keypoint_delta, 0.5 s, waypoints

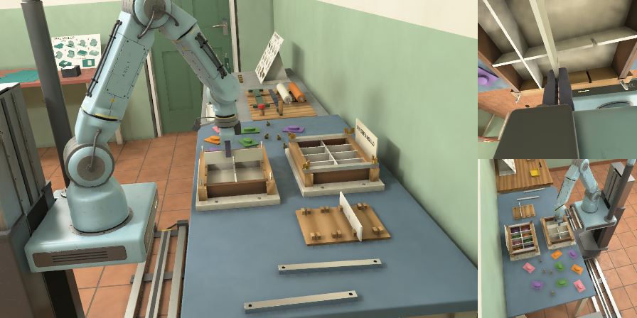R -66 501 1243, -1 100 0, 6 0 -100, 3. Base. Camera 603, -3 39 92, 100 7 0

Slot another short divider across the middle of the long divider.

R501508500499500495499500504 B500500500
